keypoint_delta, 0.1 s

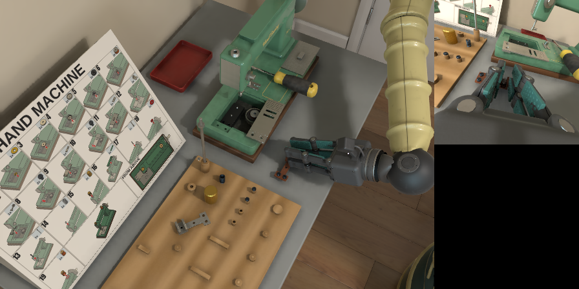R 165 797 532, -80 40 45, 50 4 86, 17. Base. Camera 840, -1 82 57, 100 1 0

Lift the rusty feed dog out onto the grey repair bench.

R500507500503501503497500494 B500500500
